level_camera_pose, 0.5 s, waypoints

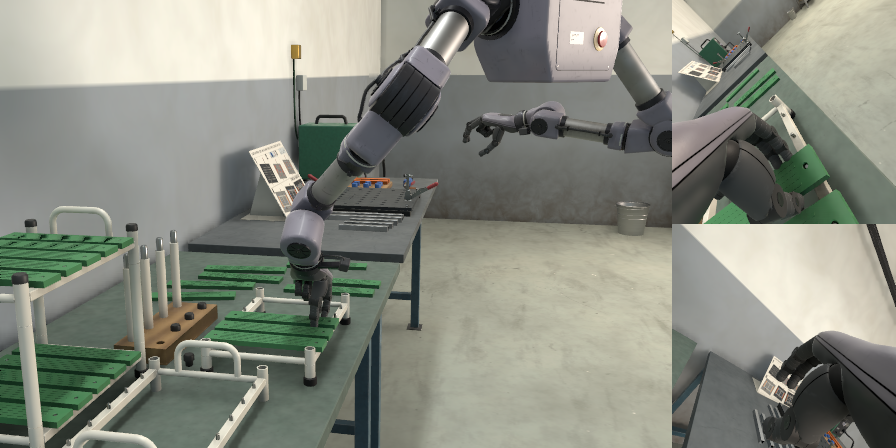R 396 206 1995, -49 78 39, -67 -63 40, 43, tips 15 18 124, 23 76 125, 5 76 125, -11 40 66, -27 38 59. L -37 488 1346, -6 100 3, -20 1 -98, 36, tips 14 -18 124, 22 -69 126, 5 -69 125, -12 -43 55, -28 -40 51. Base. Camera 556, 0 21 98, 100 0 0
R599551749451578539433437540043t500500500i500500500m500500500r500500500l500500500 L491622586494600503480501402036t500500500i500500500m500500500r500500500l500500500 B500500500

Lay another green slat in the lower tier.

Ri500501500l500500501 L490622586494600503480501402038t500501500i500499500m500499500
